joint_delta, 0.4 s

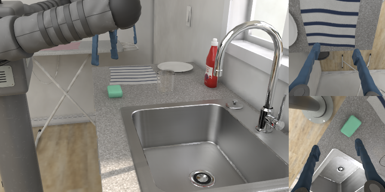R joints 105 21 -84 114 -112 116 -72, 384 -12 1091, 0 0 -100, 79 62 0, 99. L joints 98 56 -85 84 -131 128 -124, 566 393 1071, -1 -1 -100, -95 31 1, 91. Camera 213 -1062 1373, 28 88 -39, 95 -30 0

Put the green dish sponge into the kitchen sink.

R447463497460443497682495 L468474523428473485536500
